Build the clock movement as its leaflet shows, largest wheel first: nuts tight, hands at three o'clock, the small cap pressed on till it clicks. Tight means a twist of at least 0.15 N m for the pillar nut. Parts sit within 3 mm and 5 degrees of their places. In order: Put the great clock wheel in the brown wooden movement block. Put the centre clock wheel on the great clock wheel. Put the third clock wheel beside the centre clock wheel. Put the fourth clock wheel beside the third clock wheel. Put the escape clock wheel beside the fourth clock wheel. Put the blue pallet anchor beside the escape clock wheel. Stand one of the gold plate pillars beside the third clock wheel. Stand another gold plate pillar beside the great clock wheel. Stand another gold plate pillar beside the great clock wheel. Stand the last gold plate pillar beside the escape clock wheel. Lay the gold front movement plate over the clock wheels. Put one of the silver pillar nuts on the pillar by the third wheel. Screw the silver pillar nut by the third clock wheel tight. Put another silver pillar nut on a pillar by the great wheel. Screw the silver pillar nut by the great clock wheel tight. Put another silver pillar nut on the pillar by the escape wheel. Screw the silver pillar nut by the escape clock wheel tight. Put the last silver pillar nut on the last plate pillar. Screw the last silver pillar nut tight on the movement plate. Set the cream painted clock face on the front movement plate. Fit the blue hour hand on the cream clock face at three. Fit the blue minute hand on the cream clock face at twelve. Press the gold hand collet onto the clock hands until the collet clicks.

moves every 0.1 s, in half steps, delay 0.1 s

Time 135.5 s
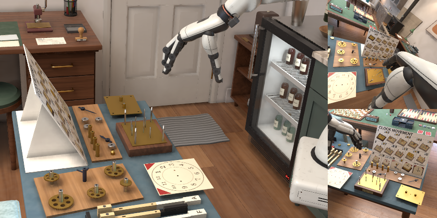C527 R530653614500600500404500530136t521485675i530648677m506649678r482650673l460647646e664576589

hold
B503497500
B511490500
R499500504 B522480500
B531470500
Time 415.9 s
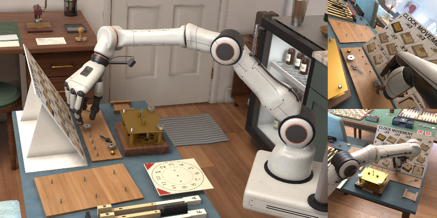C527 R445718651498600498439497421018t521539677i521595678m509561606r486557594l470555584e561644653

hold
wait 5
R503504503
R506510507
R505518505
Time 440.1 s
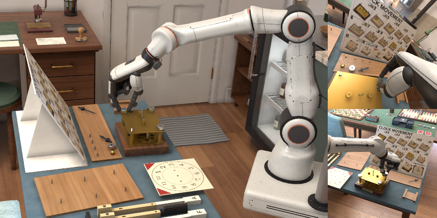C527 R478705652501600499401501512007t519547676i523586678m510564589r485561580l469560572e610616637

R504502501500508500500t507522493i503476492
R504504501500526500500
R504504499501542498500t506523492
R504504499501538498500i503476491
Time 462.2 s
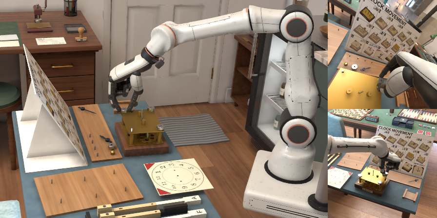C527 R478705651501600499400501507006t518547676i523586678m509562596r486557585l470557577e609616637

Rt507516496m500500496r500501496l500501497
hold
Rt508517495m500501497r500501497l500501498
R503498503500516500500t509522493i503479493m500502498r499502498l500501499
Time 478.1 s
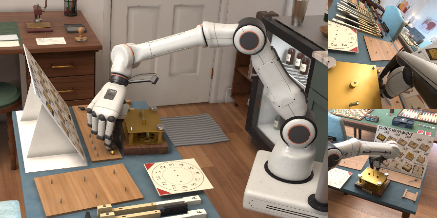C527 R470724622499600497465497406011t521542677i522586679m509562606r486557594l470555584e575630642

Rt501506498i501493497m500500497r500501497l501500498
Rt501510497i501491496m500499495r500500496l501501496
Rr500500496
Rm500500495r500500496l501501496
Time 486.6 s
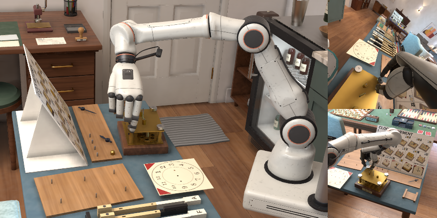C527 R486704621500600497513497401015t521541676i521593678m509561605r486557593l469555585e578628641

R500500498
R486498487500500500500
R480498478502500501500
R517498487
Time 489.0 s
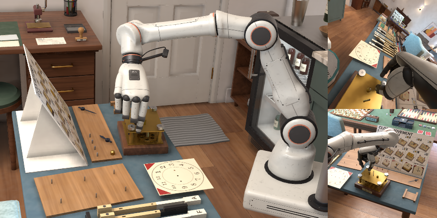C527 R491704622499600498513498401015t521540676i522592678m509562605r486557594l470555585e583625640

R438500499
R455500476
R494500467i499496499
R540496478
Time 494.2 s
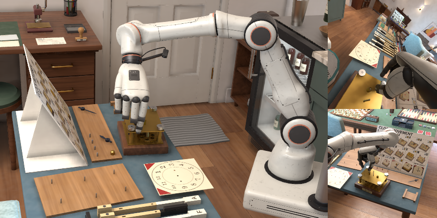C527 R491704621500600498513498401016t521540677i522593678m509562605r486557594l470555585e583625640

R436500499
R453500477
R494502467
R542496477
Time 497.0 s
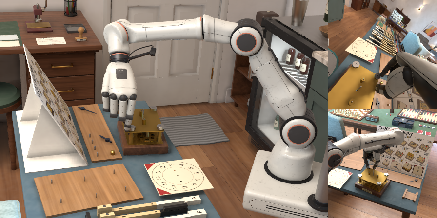C527 R481705623501600498513498401015t522541677i522593678m509562605r486557594l470555585e574631642

hold
R503498481
R512498464
R541498475
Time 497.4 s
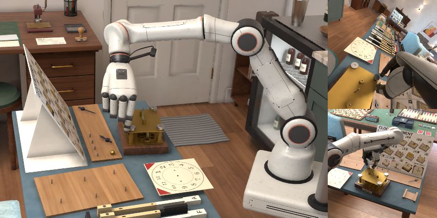C527 R482704620501600498513498401015t522541677i522593678m509562605r486557594l470555585e574631641

R567498504
R552496526
R511498536t503504499
R463500526t500501500
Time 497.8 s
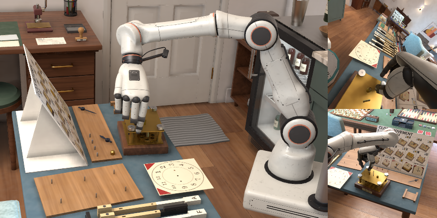C527 R491704622499600498513498401015t521540677i522593678m509562605r486557594l470555585e583625640

R436500501
R453500477
R494502467
R542496477
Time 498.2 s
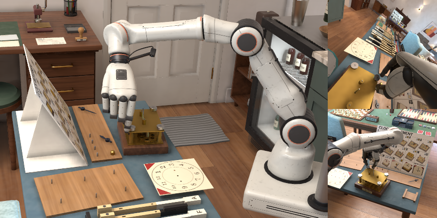C527 R482705620501600498513498401015t521541677i522593678m509562605r486557594l470555585e574631641

R569496503
R550496527
R509498537t503504499
R463500524t501501500
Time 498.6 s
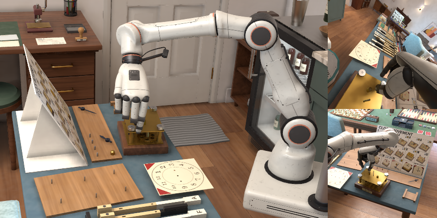C527 R491704622499600498513498401015t521540677i522593678m509562605r486557594l470555585e583625640

R440500500
R470500489504500499500
R517504485506500500500
R528498489505500503500
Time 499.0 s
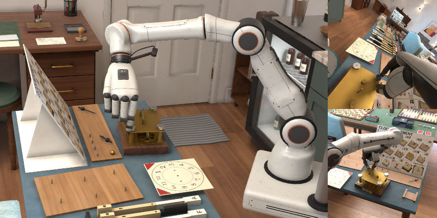C527 R484705622502600499513499401015t522541677i522593678m509562605r486557594l470555585e575630641

R514500497
hold
hold
Rt499499500
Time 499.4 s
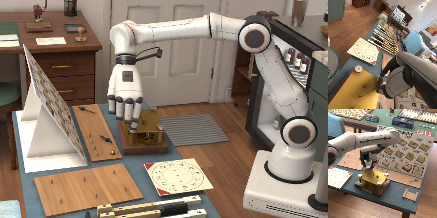C527 R486705621500600501513501401015t522541677i522593678m509562605r486557594l470555585e579628640

hold
Rt500503500i500497500
Rt500505500i500495500
Rt500506500i500495500
Rt499506500i500494500
Rt499506500i500497500
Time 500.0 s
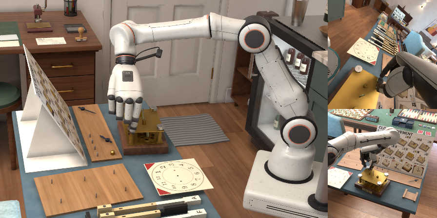C527 R486705621500600501513501401009t522544677i522589678m509562605r486557594l470555585e579628640

Rt500507498i501493498m500500499r500500499l500500499
Rt501514495i502486495m500500496r500500496l501500496
Rt502520493i503479493m500499495
R502498501500504500500i503481493m500500495r500500496l501501496
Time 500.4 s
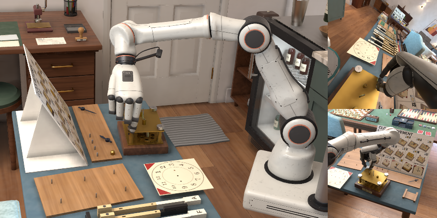C527 R486705621500600501513501401007t521546677i522587678m509562603r486557591l470555582e579628640

R502498501500530500500t502521493i503480493m500500495r500500496l501501496
R502500501500554502500m500500495r500501496
R502500501499542502500t503520494m500500496r500501496l500501497
Rm500500496r500501496l500501497
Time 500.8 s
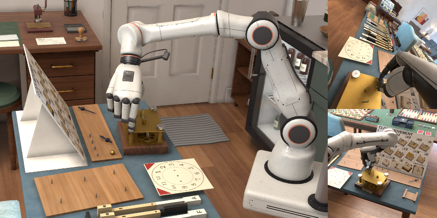C527 R487705621501600501488501401006t520547676i522586678m510562597r486557586l470556578e584625640

Rm500500496r500501496l500501497
Ri503481494m500500496r500501496l500501497
R502500501500504502500t505521494m500500496r499501497l500501497
R502500501500524502500
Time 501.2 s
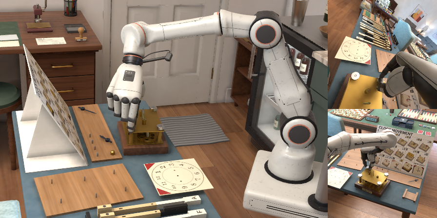C527 R486705621501600501485501401006t519547676i522586678m510562592r486558581l469558574e587623640

R500500502500540500500t506520494m499502498r499502499l500501499
R500500502500532500500
hold
Rm500500499r500502499
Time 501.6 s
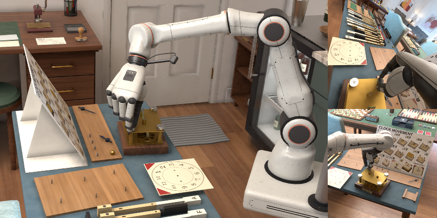C527 R486705621502600501465501406007t519547676i522586678m509564590r486560580l469559573e592621639

hold
R502500501500504502500
R502500501500524502500
R500500502500540500500
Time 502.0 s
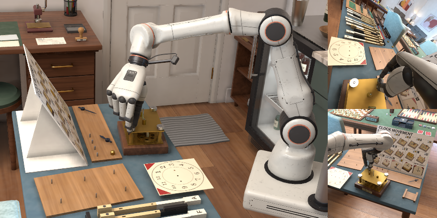C527 R486705621501600501462501407007t519547676i522586678m509564589r486561580l469559573e593620639

R500500502500532502500t508520494
hold
hold
hold
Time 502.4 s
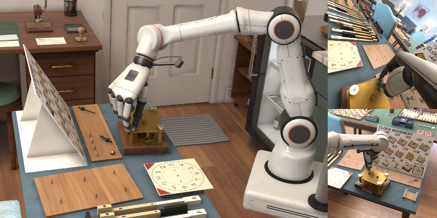C527 R486705621501600501447501416007t519547676i522586678m509564589r486561580l469559573e599618638

R500500502500516500500
R500500502500530500500
R502500501499524502500
hold
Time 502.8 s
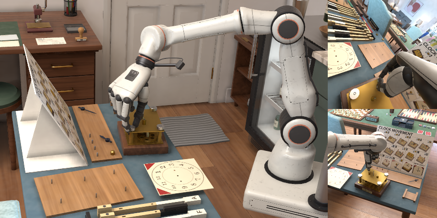C527 R486705621501600501438501422007t519547676i523586678m509564589r486561580l469559573e602618637

Rt509521494
hold
R500500502500504500500
R500500502500524500500
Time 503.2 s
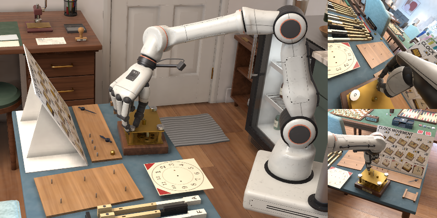C527 R486705621501600500435501424007t519547676i522587678m509564589r486561580l469559573e604617637

R502500501500542500500t510521494
R502500501500532502500
hold
Rt502519494
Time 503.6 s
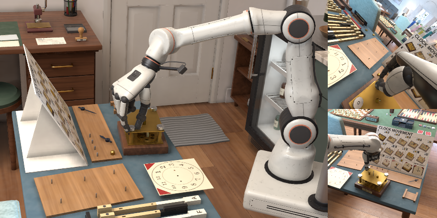C527 R487705620501600500421501438005t526548677i523586678m509564589r486561580l469559573e609616636

hold
Rt501514496i502486496
Rt500505499i500495499
Rt500499500i500501500
Rt500499500i500501500
Rt500498500i500501500
Rt499498500i499501500
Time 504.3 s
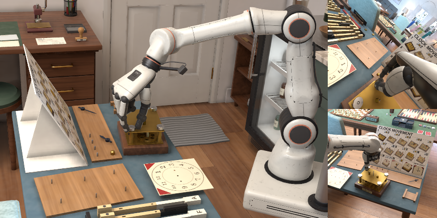C527 R486705621500600500421500439008t527547677i523589679m509564589r486561580l469559573e609616635

Rt498493500i499505499m500499502r500499502l500499502
Rt495492500i499506499m500500503r500500505l500500504
Rt494491500m500498510r500499506l501497507
Rt494493500i500501500m500499507r500495506l501499504
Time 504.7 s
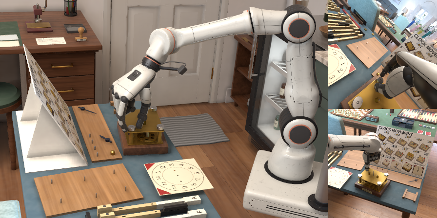C527 R486705621500600500421500439016t525541676i522594678m509563591r486561583l468559575e609616636

Rt495495500m500499511r500496506l501498506
R502500501500500500500t496497500i500498500r500498506l501499506
Rt497499500m500500507r500501505l501498504
Rr500500503l500500502
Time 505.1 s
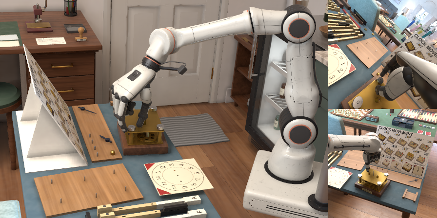C527 R486705621501600500421501439020t520537676i522594678m509561603r486557591l470556583e609616636

Rt499500500r500500502l500500501
Rt500501500
hold
R502498500500500500500t501502500
hold
Rt501502500
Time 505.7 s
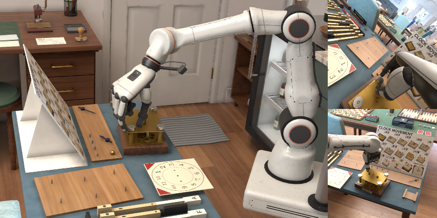C527 R486705621501600500421501439019t519537676i522594678m509561605r486557594l469556585e609616635

Rt501501500
Rt502501500
Rt501502500i499498500
Rt501504500i500496500
Ri500496500
Rt500503500i500495500
Rt500503500i500495500
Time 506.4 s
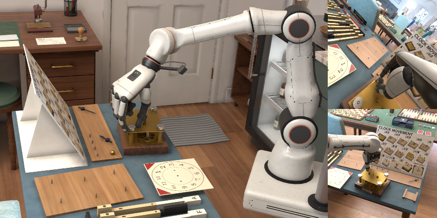C527 R486705621501600500421501439012t522543676i522591678m509561605r486557594l469556585e609616635

Rt500503500i500498500
Rt500503501i500500499
Rt500500501
Rt500505498i501491498m499500499r500500499l501500499
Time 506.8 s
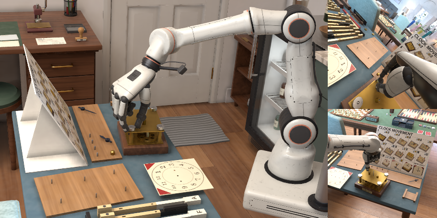C527 R486705621501600500421501439009t522545677i522590678m509561605r486557594l469556585e609616635

Rt500511496i502484496m500500495r500500496l501501496
R500500502500504500500t501517494i503479494
R502500501500524500500t501517495i503480494m500500495r500500496l501501496
R502500501500542500500t501518495m500500495r500500496l501501497
R502498501500534502500r500500496l501501497
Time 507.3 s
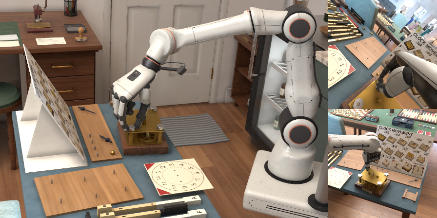C527 R486705621501600500416501445007t521546676i522587678m509562600r486557589l470557581e611616635

Rt504517495m500500496r500501496l500501497
Rm500500496r500501496l500500497
Rm500500496r500501496l500501497
R502500501500502500500m500500496r499501496l500501497
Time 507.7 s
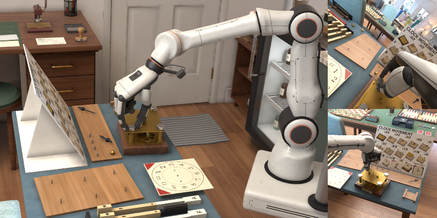C527 R486705621501600500409500458006t520546676i522586678m509562595r486557585l470558577e614615634

R502500501500514500500m500501496l500501497
R503500503502528500500r499502498
R502500501502522500500
Rt505517495m500501499r500502499
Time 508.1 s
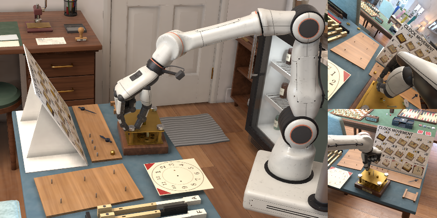C527 R486705621501600500405501468006t520547676i522586678m510563590r486558581l469559573e616615634

hold
hold
R505500503500516500500
R505500503500530500500t507517494r500501499
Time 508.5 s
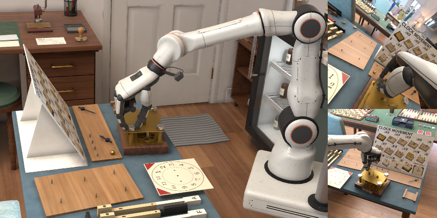C527 R486705621501600500404501471007t519547676i522586678m510564589r486560580l469559573e616615634

R502500501500522500500
hold
hold
R504500501500516500500
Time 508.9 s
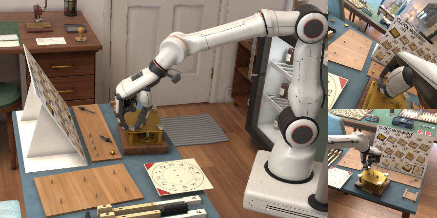C527 R486705621501600500401501485007t519547675i522586678m510564589r486561580l469559573e618615634

R505500503500530500500
R502500501500524500500t509517495
R502500501
hold
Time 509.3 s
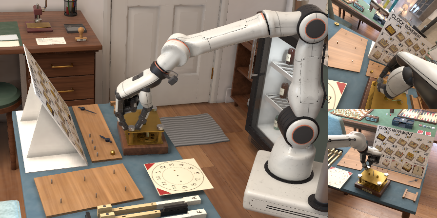C527 R486705621501600499400501498007t518547675i522586678m510564589r486561579l469559573e619615633

hold
R505500503502516500500
R505500503502530500500
R504500501500524500500
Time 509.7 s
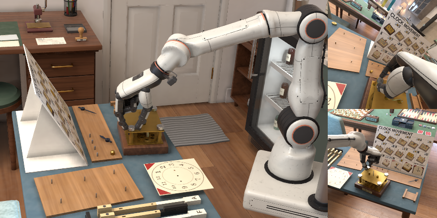C527 R486705621501600500400501503007t519547675i522587678m510564589r486561579l469559573e619615633

hold
Rt510517495i502482494
hold
Rt508513497i501486496
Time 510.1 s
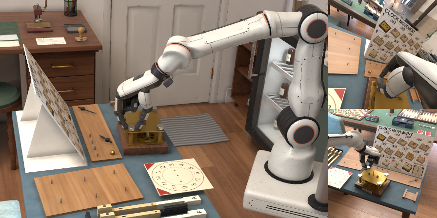C527 R486705621501600499401501512007t519547675i522587678m510564589r486561579l469559573e619615633

Rt503504499i501495499
Rt500499500i500501500
Rt500499500i500501500
Rt500498500i499501500
Rt500497500i500501499
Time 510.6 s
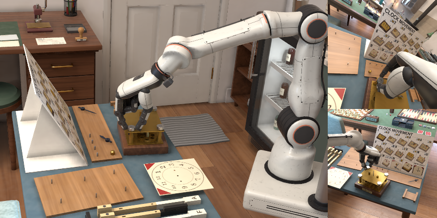C527 R486705621501600500401501513010t519546675i522590679m510564589r486561579l469559573e619615633

Rt500496500i500502499
Rt500496500i500502499
Rt500496500
hold
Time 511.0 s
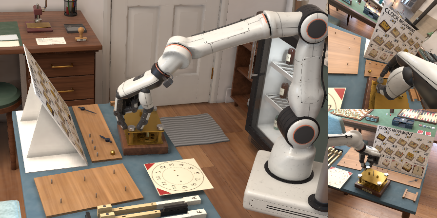C527 R486705621501600500401501513014t518542675i522592678m510564589r486561579l469559573e619615633

Rt501497500
R500498502
Rt500499501
Rt500501500m500500501r500500501l500500501
Rt501502501m500500503r500497504l501498503
R502496501
R502492501m500500503r500499503l501498503
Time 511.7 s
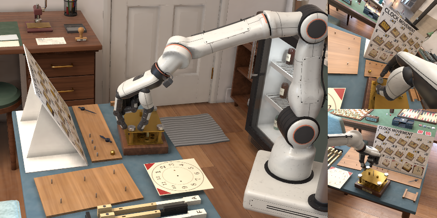C527 R486705621501600500401501513017t519540675i522592678m510564590r486560581l469558574e619615633

R502484500m500500503r500500503l500499502
R500476500t501499500m500496506r500499503l500499502
R500476502i499500500m499497507r500499503l500500502
R500488502m499500504r500500503l501500502
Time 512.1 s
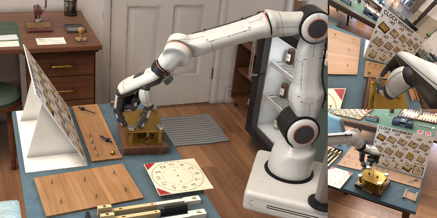C527 R486702621501600500401501513015t520541676i522593678m510563595r486558585l469556577e620615633

Rm499500503r500500503l501500502
Rm500500503r500500503l500500502
Rm500499505r500500503l500500502
Rm500500503r500500503l500500502
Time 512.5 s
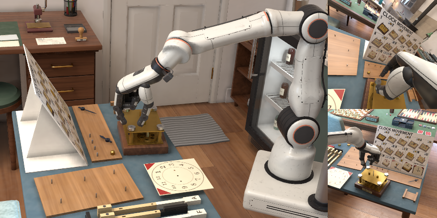C527 R486701621501600500401501513015t521540676i521594678m509560600r486557589l470556580e620615633

Rm500501503r500500503l501500502
Rt501498501i500503501
Rt500486503i499516503
Rt500471504i499530503m500501501l500500501
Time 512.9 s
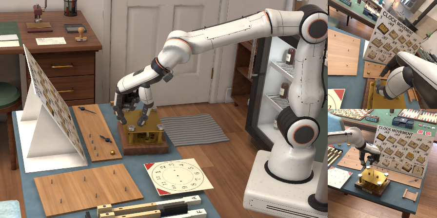C527 R486701621501600500401501513016t521540676i521594678m509561604r486557592l470556582e620615633

Rt500456500i499544498m500501501r499500501l500500502
Rt501463498i501534497
Rt501472495i502524495r500500501
Ri501510498
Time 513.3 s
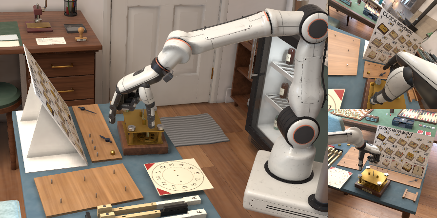C527 R486701621501600500401501513072t521504679i520632680m509562605r486557593l470556583e620615633

hold
hold
hold
hold
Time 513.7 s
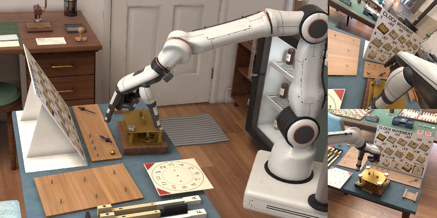C527 R486701621501600500401501513099t522484675i521648676m509562605r486557594l470556584e620615633

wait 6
R500492498500494500500t500506502i500495502
R495486495498488500500t500512502i500487502
R490480492498478500500t500516501i500482501
R485476491496470501500i500487500
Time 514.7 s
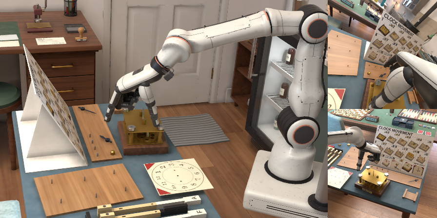C527 R486700620501600499400501509091t522490677i521643678m509562605r486557594l470556584e620615633

R481474497496466501500t500509499i500490499
R476476502494464501500t500510500i500489500
R474482504494464501500t500514500i500487500
R473486507494464501500t500513500i500486497
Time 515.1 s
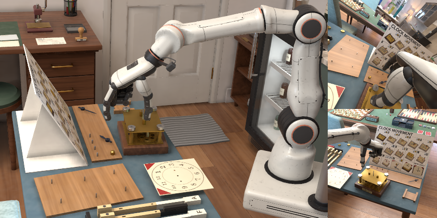C527 R481695619501600498401501484067t522505676i522625678m509562605r486557594l470556584e615615634

R473490509494464501500t500511500i500487490
R474494513494466501500t500509496i501488483
R477498514494466501500t500509488i502489482
R477500514494464500500t501510482i502490489
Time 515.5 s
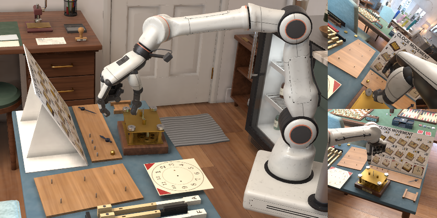C527 R475693620501600496409499458042t522520676i522606668m509562605r486557594l470556584e605617635

R477504516494464500500t500505487i501490496
R478508518494464500500t501504490i501494500
R482512519496466499500t501508494i501495500
R484514518495466497500t502511496
